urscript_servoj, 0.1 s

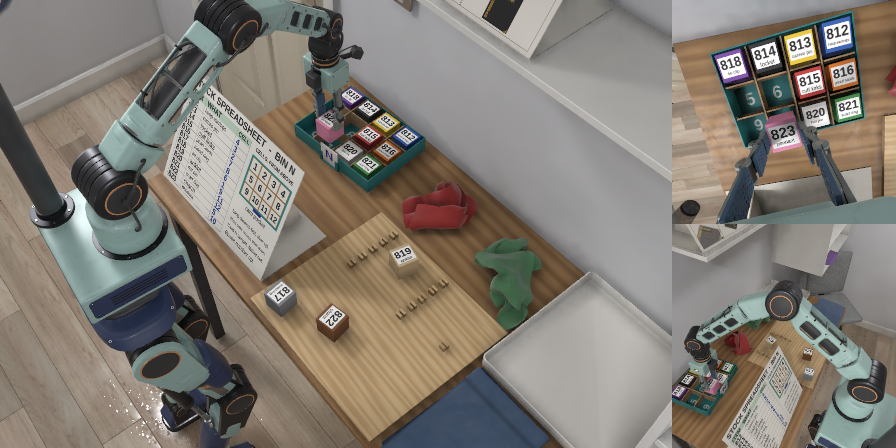R joints -4 51 16 82 -17 49 16, 592 143 920, 0 0 -100, 16 -99 0, 48. Torso joints 429. Base. Camera -92 -991 2251, 31 51 -80, 83 -56 -4
servoj([-0.0638, 0.8885, 0.2863, 1.4389, -0.2932, 0.8549, 0.2841])
rq_move(166)
set_torso([0.429])
set_base([0.000, 0.000, 0.0000])

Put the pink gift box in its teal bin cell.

servoj([-0.0672, 0.9001, 0.2816, 1.4378, -0.2963, 0.8440, 0.2864])
rq_move(173)
set_base([0.000, 0.000, 0.0001])
